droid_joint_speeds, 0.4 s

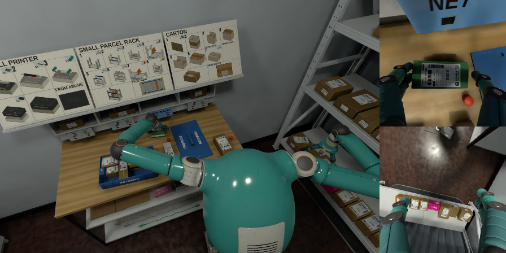R joints -42 64 66 130 -91 93 158, 199 -520 71, 0 0 -100, 87 50 0, 126, tips 0 -75 146, 12 74 147, -12 74 147. L joints 86 97 -73 106 -99 48 -54, 565 413 51, 45 -3 -89, -2 -100 3, 113, tips 0 66 146, 12 -65 147, -12 -65 147. Torso joints 387. Base. Camera -365 265 1084, 67 -5 -74, -11 -99 -3

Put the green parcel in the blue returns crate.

[0.00, 0.00, 0.00, 0.00, 0.00, 0.00, 0.00, 0.00, 0.000, 0.000, 0.000, 0.000, 0.000, 0.000, 0.000, 0.000, 0.000, -0.01, 0.02, 0.00, 0.00, 0.01, -0.02, -0.02, 0.19, 0.000, -0.006, 0.000, 0.000, 0.011, 0.000, 0.000, 0.013, 0.000, 0.000, 0.000, 0.000, 0.000]
